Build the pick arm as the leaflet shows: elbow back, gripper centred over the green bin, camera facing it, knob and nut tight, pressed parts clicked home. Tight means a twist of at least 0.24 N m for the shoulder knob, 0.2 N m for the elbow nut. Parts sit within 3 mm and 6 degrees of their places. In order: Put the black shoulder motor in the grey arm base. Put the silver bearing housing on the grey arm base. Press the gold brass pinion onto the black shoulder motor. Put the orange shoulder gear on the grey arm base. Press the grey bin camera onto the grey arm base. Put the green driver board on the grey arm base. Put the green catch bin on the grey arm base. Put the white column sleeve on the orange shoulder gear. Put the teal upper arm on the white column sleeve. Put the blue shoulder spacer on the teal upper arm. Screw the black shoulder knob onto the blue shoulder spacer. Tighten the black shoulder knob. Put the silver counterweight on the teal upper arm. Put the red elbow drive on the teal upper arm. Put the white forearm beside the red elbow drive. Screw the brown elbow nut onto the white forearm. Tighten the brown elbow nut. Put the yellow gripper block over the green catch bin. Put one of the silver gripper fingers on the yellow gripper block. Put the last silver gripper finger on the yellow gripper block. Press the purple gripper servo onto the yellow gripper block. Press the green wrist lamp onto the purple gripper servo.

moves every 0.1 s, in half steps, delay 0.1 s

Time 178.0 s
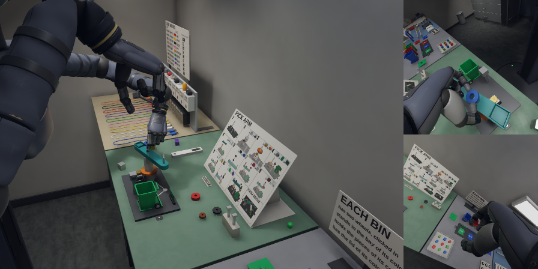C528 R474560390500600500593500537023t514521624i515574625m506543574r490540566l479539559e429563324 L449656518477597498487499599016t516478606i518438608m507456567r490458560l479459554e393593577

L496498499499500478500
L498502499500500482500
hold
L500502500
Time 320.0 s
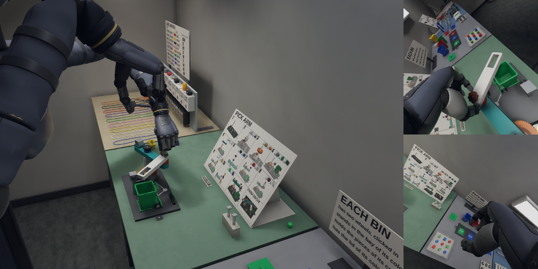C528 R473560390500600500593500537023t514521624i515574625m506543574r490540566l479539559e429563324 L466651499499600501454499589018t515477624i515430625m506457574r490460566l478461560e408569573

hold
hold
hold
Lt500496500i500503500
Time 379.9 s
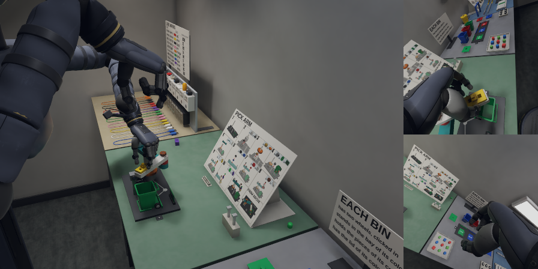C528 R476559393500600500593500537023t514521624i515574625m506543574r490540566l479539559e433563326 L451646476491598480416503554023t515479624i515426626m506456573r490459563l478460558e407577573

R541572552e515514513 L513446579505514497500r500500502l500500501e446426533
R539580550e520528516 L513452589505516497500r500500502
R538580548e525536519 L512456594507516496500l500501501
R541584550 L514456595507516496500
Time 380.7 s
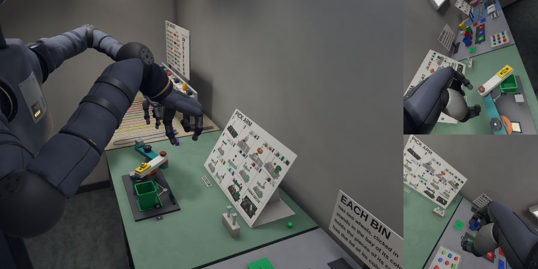C528 R494594415499600500593501537023t514521624i515574625m506543574r490540566l479539559e444577337 L457624515495599490430504572023t515479624i515426626m506457574r490459566l479461559e380562584

R542588546 L513454591507516496500
R540586548 L515454591507516496500
R541582550 L515458591507516496500
R543580550e522532542 L513466591507516496500
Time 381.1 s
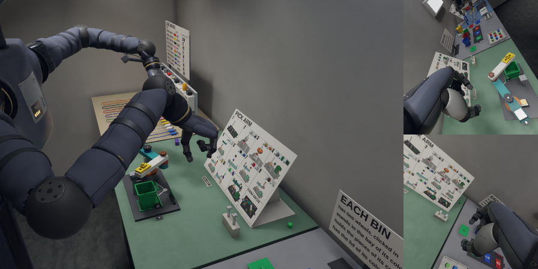C528 R504615427499600500593501537023t514521624i515574625m506543574r490540566l479539559e449586346 L461613538498600496441502581023t515479624i515426626m506457574r490459566l479461559e375563585

R544580547500498498500 L512484577507514496500
R546580547 L511508553505510497500e506496499
R542582548 L507518529504506499500
R540584548 L503512512
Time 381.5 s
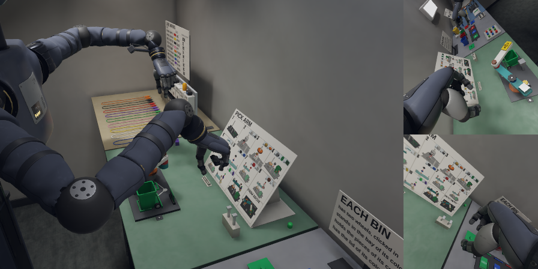C528 R513631436499600500592501538023t514521624i515574625m506543574r490540566l479539559e454593357 L463612550500600499447501585023t515479624i515426626m506457574r490459566l479461559e376562585

R538584548
R538584548
R538584547
R534586541e506528560
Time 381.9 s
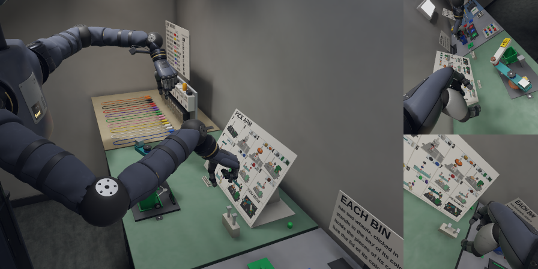C528 R521649447499600500592501538023t514521624i515574625m506543574r490540566l479539559e456602370 L463613551500600500448500585023t515479624i515426626m506457574r490459566l479461559e376562585

R526578531e502524551
R518564516e496522536
R510544506e496516519
R504518499
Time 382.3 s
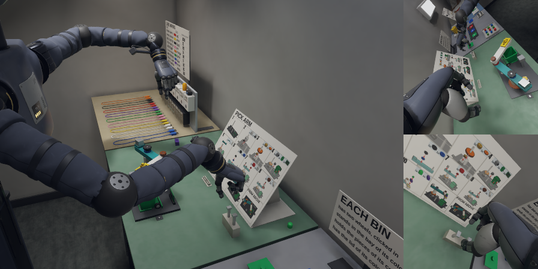C528 R526665453499600500592501538023t514521624i515574625m506543574r490540566l479539559e456606379 L463613551500600500447500585023t515479624i515426626m506457574r490459566l479461559e376562585

R501502498
hold
hold
R504516499
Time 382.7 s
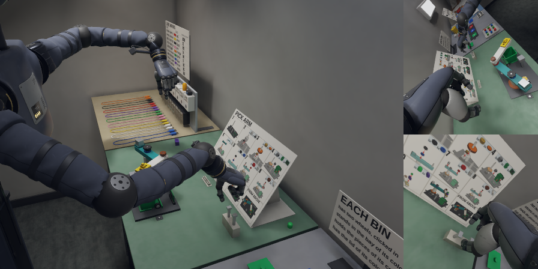C528 R526666453500600500593500538023t514521624i515574625m506543574r490540566l479539559e456606379 L463613551500600500447500585023t515479624i515426626m506457574r490459566l479461559e376563585

R506532499500502500500
R504538499
R502536500
R500532498
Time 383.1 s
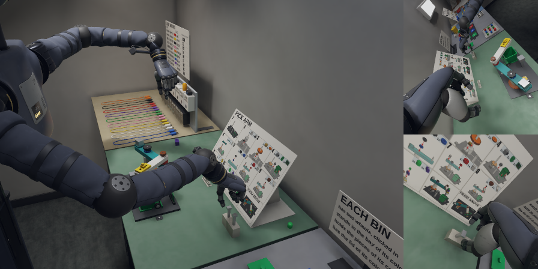C528 R527674453500600500593500537023t514521624i515574625m506543574r490540566l479539559e455609382 L463613551500600500447500585023t515479624i515426626m506457574r490459566l479461559e376563585

R500526498
R500516500
hold
hold
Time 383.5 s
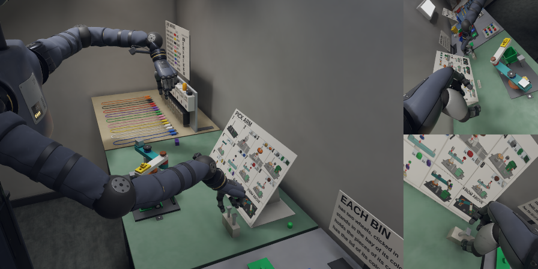C528 R527678452500600500593500537023t514521624i515574625m506543574r490540566l479539559e454611383 L463613551500600500447500585023t515479624i515426626m506457574r490459566l479461559e376563585

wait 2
R498498500t500504500i500497500
R496496501i500496500
Rt500504500i500496500
Rt500504500i500496500
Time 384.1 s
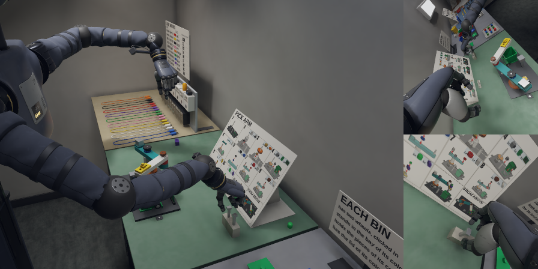C528 R527677453500600500593500537018t515524624i515570625m506543574r490540566l479539559e454611382 L463613551500600500447500585023t515479624i515426626m506457574r490459566l479461559e376563585

Ri500496500
Rt500503500i500496500
Rt500504500i500496500
Ri500496500
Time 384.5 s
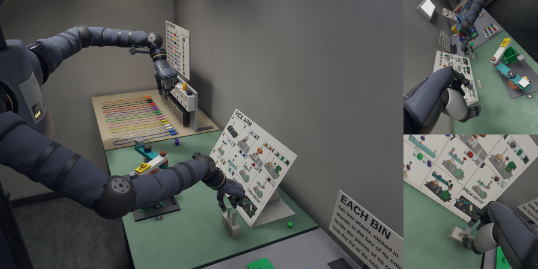C528 R527677452500600500593500537012t515528624i515566625m506543574r490540566l479539559e454611382 L463613551500600500447500585023t515479624i515426626m506457574r490459566l479461559e376563585

Rt500504500i500496500
Rt500503500i500496500
Rt500503500i500495500
Rt500504500i500495500
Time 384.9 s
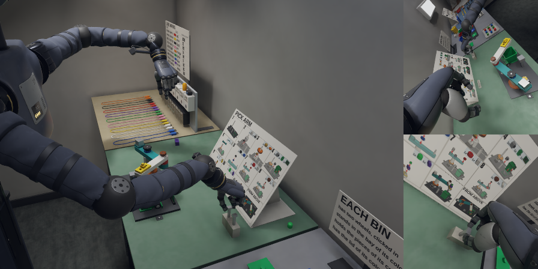C528 R527677453500600500593500537006t515532624i515562625m506543574r490540566l479539559e454611382 L463613551500600500447500585023t515479624i515426626m506457574r490459566l479461559e376563585

Rt500504500i501495500
Rt500503499i500497499
Rt501507497i501493497m500500497r500501498l500501498
Rt501508497i501492497r500500497l501500497
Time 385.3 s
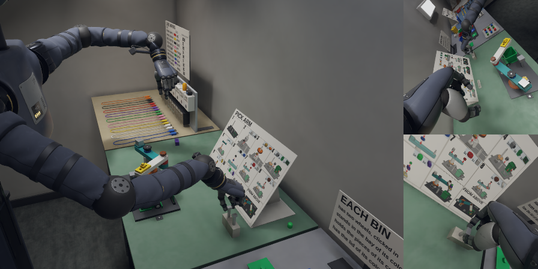C528 R527677453500600500593500537004t515533624i516560625m506544574r490540565l479539559e454611382 L463613551500600500447500585023t515479624i515426626m506457574r490459566l479461559e376563585

Rt501510497i501491497m500500497
Rt501509498m500500497r500500497l501500497
Rm500500497r500500497
R500496500m500500497l500500498
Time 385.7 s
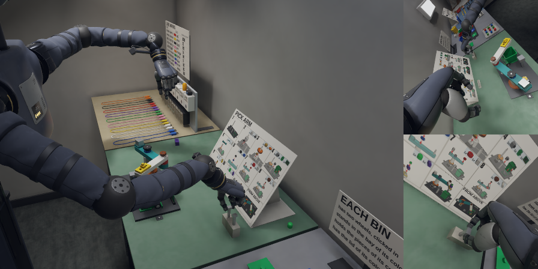C528 R527677453500600500593500537004t515533624i516560625m507544570r490540561l480539555e454611382 L463613551500600500447500585023t515479624i515426626m506457574r490459566l479461559e376563585

R500484500m500500497r500500497l500500498
R500470502
R500466500m500500497r500501497l500501498
R498468499
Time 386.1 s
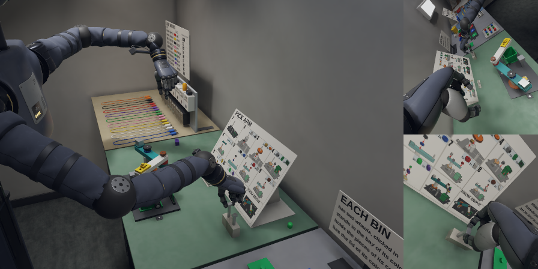C528 R527671453500600500593500537004t515533624i516560625m507544566r490540558l479540553e455609381 L463613551500600500447500585023t515479624i515426626m506457574r490459566l479461559e376563585

R498464500m500500497
R497458503r499501499l500501499
R483446506500506500500e509478486
R463438509500514500500m500501498
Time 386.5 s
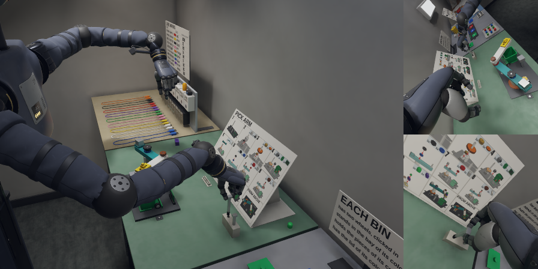C528 R525663453500600500594500535004t515533624i516560625m507544564r490541557l479541552e456606378 L463613551500600500447500585023t515479624i515426626m506457574r490459566l479461559e376563585

R438442515500522500500m500501499r500501499l500501499
R418450519500528502500
R407454522500532502500
R405454525498534500500
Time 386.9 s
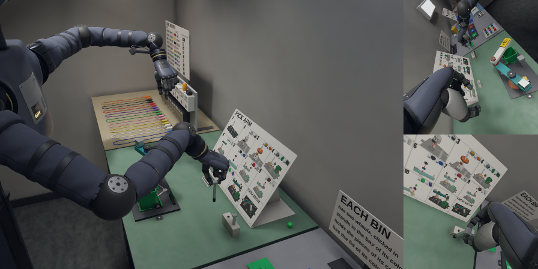C528 R509651457500600501599499516004t515533624i516560625m507545563r490542556l478542551e456606376 L463613551500600500448500585023t515479624i515426626m506457574r490459566l479461559e376563585

R406456527498534500500e504504534
R408456526500534502500e504502544
R406456527499534502500e503508555
R404458527499534502500e499512566
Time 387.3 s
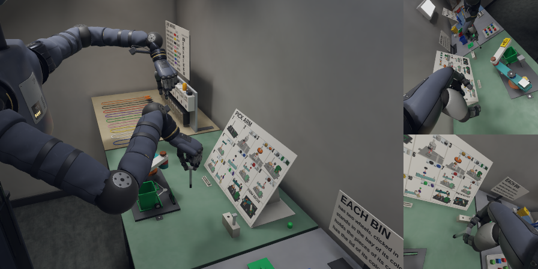C528 R489641463501600501600499491004t515533624i516560625m507545563r490542556l478542551e456607385 L463613551500600500447500585023t515479624i515426626m506457574r490459566l479461559e376562585

R410460528499530502500e515476562
R420462527500528502500e545400553
R421460523498528500500e555346557
R416458518499532502500e534342574
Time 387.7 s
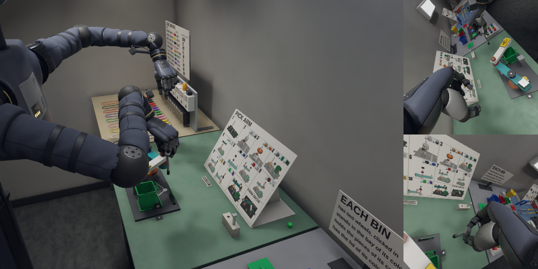C528 R470632469501600501595499469004t515533624i516560625m507545563r490542556l478542551e464590398 L463613551499600500447500585023t515479624i515426626m506457574r490459566l479461559e376563585

R412456519499534502500e511360582
R410458521499534502500e492384588 Le502498500
R426476518499528502500e483428576
R454506513499518502500e487482548
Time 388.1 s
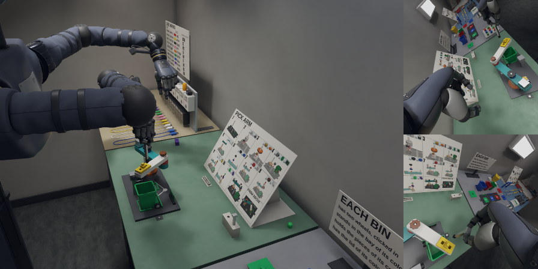C528 R451625473502600501584499446004t515533624i516560625m507545563r490542556l478542551e463566414 L463613551500600500447500585023t515479624i515426626m506457574r490459566l479461559e376562585

R481520507499510502500e493506524 Le500504500
R494514501
hold
hold
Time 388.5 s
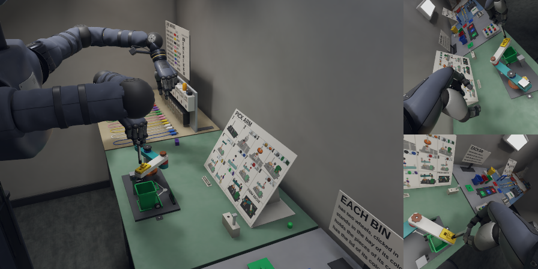C528 R450627473501600500583499444004t515533624i516560625m507545563r490542556l478542551e463567418 L463613551499600500448500585023t515479624i515426626m506457574r490459566l479461559e376562585

hold
hold
R499510496500502500500
R500518492500506500500
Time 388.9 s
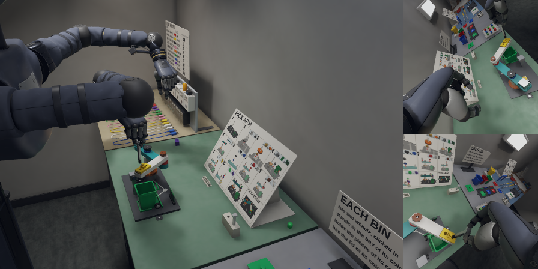C528 R449628473501600500583500443004t515533624i516560625m507545563r490542556l478542551e463567418 L463613551500600500447500585023t515479624i515426626m506457574r490459566l479461559e376562585

R501520494
R500518498
hold
hold
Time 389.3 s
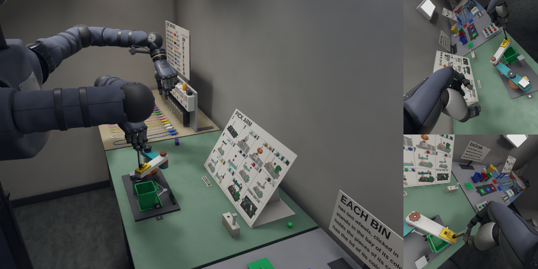C528 R449632473500600500581500442004t515533624i516560625m507545563r490542556l478542551e463570418 L463613551500600500447500585023t515479624i515426626m506457574r490459566l479461559e376562585

hold
R501500498
hold
hold
hold
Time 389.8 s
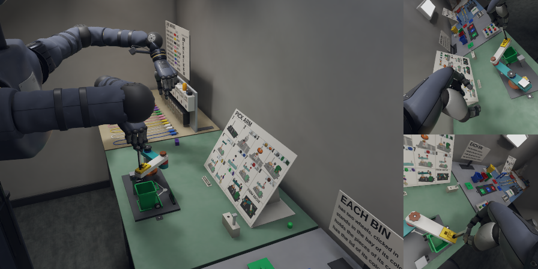C528 R450632473501600500581500442004t515533624i516560625m507545563r490542556l478542551e463570418 L463613551500600500447500585023t515479624i515426626m506457574r490459566l479461559e376562585

R500500498
R500504498
R500506498
R500508498
R500508500
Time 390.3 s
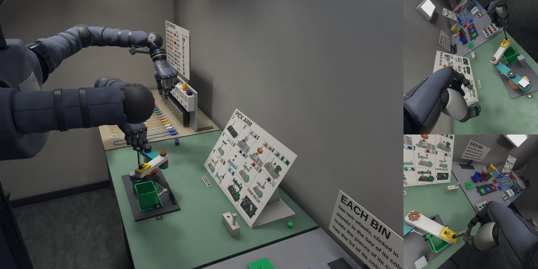C528 R449633472500600500581500442004t515533624i516560625m507545563r490542556l478542551e463570417 L463613551500600500447500585023t515479624i515426626m506457574r490459566l479461559e376562585

R500506498
R500504498e501512496
hold
hold
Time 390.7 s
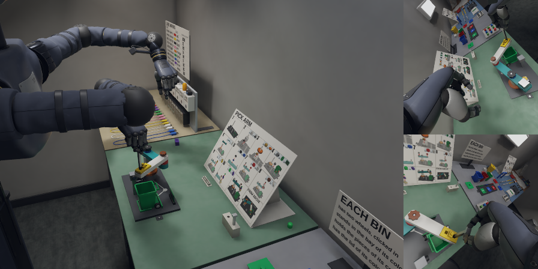C528 R449634472500600500581500442004t515533624i516560625m507545563r490542556l478542551e463572417 L463613551500600500447500585023t515479624i515426626m506457574r490459566l479461559e376562585

hold
R500516502
R501530504498500499500e497528505
R500536502e495538505
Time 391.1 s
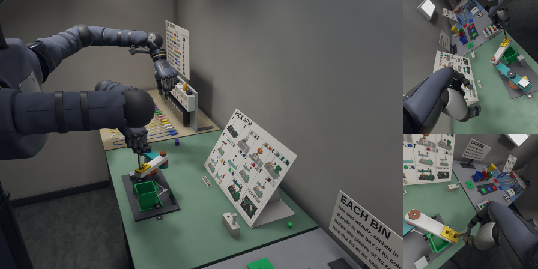C528 R450637472501600499581499442004t515533624i516560625m507545563r490542556l478542551e462575418 L463613551500600500448500585023t515479624i515426626m506457574r490459566l479461559e376562585

R500536502
R500538500e496534499
R500538498e495542495
R500536498e494542493
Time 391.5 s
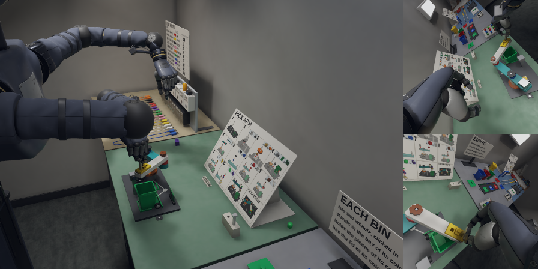C528 R450645473501600499581498442004t515533624i516560625m507545563r490542556l478542551e461583418 L463613551500600500448500585023t515479624i515426626m506457574r490459566l479461559e376563585

R500532500e495532495
R498518500
hold
R500500500
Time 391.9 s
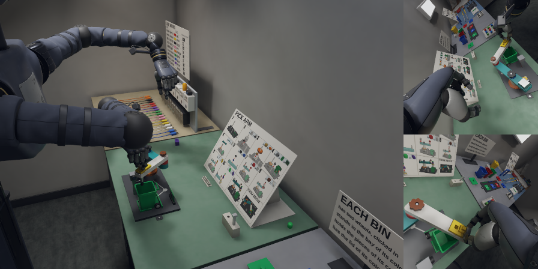C528 R450650473501600499581498442004t515533624i516560625m507545563r490542556l478542551e460587417 L463613551500600500447500585023t515479624i515426626m506457574r490459566l479461559e376563585

hold
R500500498
Rt501507498i501494498r500501500
Rt500502500i500498500
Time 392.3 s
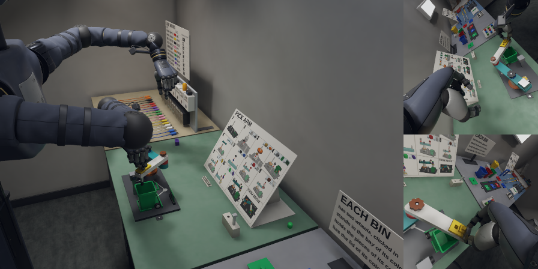C528 R450650472501600499581498442004t515533624i516560625m507545563r490542556l478542551e460587417 L463613551500600500447500585023t515479624i515426626m506457574r490459566l479461559e376563585

Rt500499500i500501500r500499500
Rt500498500i500502500r500499500
Rt500497500i500503500
Rt500496500i499504500
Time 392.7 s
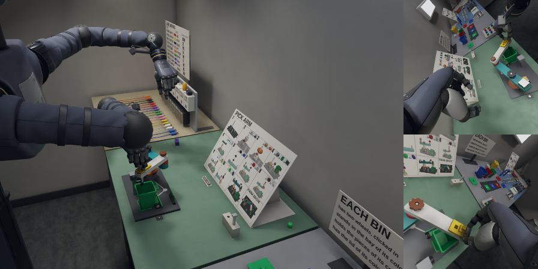C528 R450650472501600499581498442008t515531624i516562625m507545563r490542556l478542551e460587417 L463613551500600500447500585023t515479624i515426626m506457574r490459566l479461559e376563585

Rt500491500i499510500m500499505r500500503l500499504
Rt500492500m500499504r500499504l500499503
Rt500494500m500499508r500499508l501498506
Rm499500506l500500503
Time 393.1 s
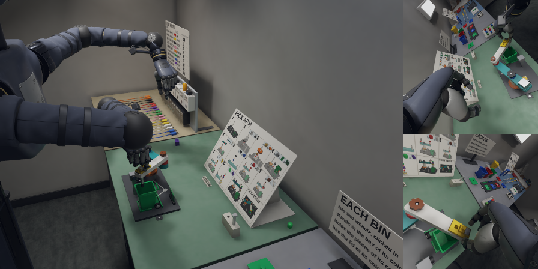C528 R450650472501600499581498442020t515523624i515572625m507544568r490541561l478540554e460587417 L463613551500600500447500585023t515479624i515426626m506457574r490459566l479461559e376563585

Rm499500506l500500503
Rm500500502r500500502l500500502
R500496500m500500502
R502476500r500500501e504478501
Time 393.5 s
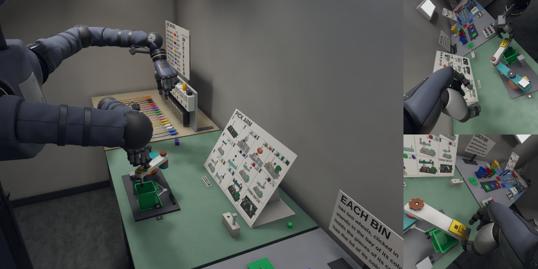C528 R450650472501600499581498442021t515522624i515573625m506543573r490540565l478540558e460587417 L463613551500600500447500585023t515479624i515426626m506457574r490459566l479461559e376563585

R509458496500498500500l500500501e511454495
R538460485500486500500m500500501e519432475
R568472474500474500500e524426445
R587492467500470502500l501499501e520446429 L501498498
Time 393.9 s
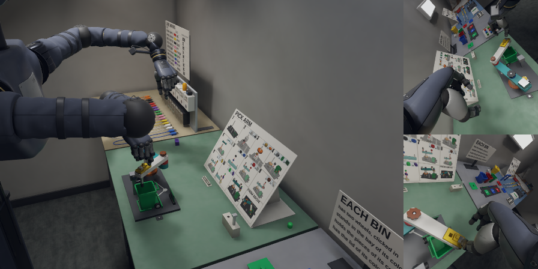C528 R457642470501600499587498451021t515522624i515573625m506543574r490540566l478540559e464574411 L463613551500600500447500585023t515479624i515426626m506457574r490459566l479461559e376563585

R595510465500468502500e515464425
R598520464500466500500e510490420
R596522465502466500500
R595524465502468500500
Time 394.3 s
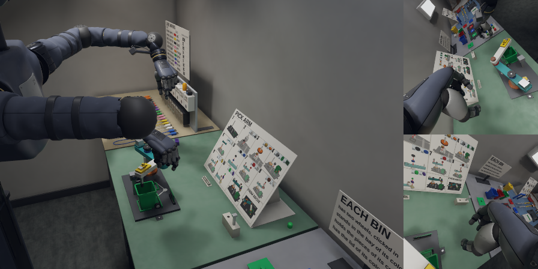C528 R478645462500600500596500474021t515522624i515573625m506543574r490540566l479539560e466571394 L463613551500600500448500585023t515479624i515426626m506457574r490459566l479461559e376563585

R595524465500468500500
R593526466500466500500e496498441 Le498500500
R590526464502466500500e494500448
R590526464502468500500e493506452
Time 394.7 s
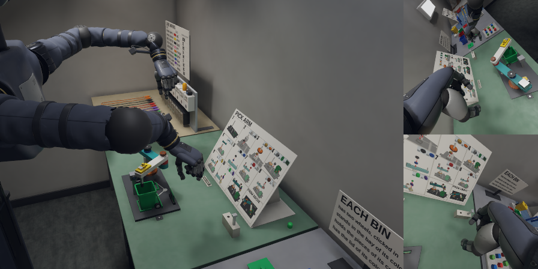C528 R499651455500600500600500499021t515522624i515573625m506543574r490540566l479539560e466570381 L463613551500600500447500585023t515479624i515426626m506457574r490459566l479461559e376562585

R590528462500468500500e492508459
R590530464502468500500e495512472
R591530468502468500500e497512486 Le500500500
R584536472502470500500e500520502
